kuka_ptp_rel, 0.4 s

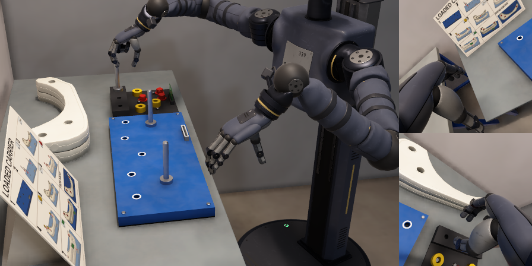R joints 75 86 -61 117 -119 80 -122, 491 -448 204, 5 -2 -100, 89 -45 6, 40, tips 15 20 124, 24 74 126, 6 74 125, -10 40 66, -21 39 59. L joints 66 55 -30 93 72 -92 4, 578 355 257, 0 0 -100, -94 35 0, 96, tips 15 12 123, 21 -106 124, 4 -106 125, -13 -107 122, -28 -104 102. Torso joints 629. Base. Camera 1198 1229 903, -45 -76 -47, -86 51 1

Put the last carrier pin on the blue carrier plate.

R: PTP_REL {A1 -2.59, A2 7.72, A3 0.15, A4 -8.43, A5 2.52, A6 -6.31, A7 -6.49}
R: GRIP(39.4)
L: PTP_REL {A1 -0.01, A2 0.02, A3 0.01, A4 0.05, A5 0.01, A6 -0.01, A7 0.02}
